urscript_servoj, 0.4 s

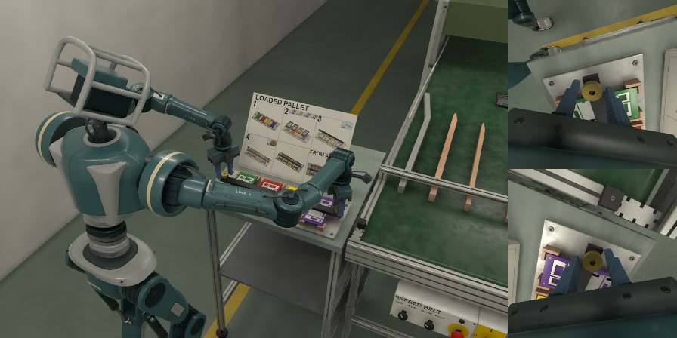R joints 62 65 -59 65 -104 89 48, 484 -546 59, 1 -3 -100, -77 -63 1, 39. L joints 94 -6 -108 71 -79 74 -37, 443 -103 61, -1 -1 -100, 92 -39 -1, 39. Torso joints 455. Base. Camera -655 -930 1121, 67 43 -60, 53 -85 -1
servoj([1.0890, 1.1386, -1.0372, 1.1370, -1.8171, 1.5590, 0.8299]) # right
rq_move(165) # right
servoj([1.6449, -0.1129, -1.8801, 1.2477, -1.3813, 1.2903, -0.6491]) # left
rq_move(165) # left
set_torso([0.455])
set_base([0.000, 0.000, 0.0000])

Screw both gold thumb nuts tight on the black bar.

servoj([1.1217, 1.1201, -1.0685, 1.0891, -1.7930, 1.5785, -0.1026]) # right
servoj([1.6728, -0.1216, -1.9170, 1.2535, -1.3433, 1.2590, 0.2569]) # left
set_base([0.000, 0.000, -0.0002])
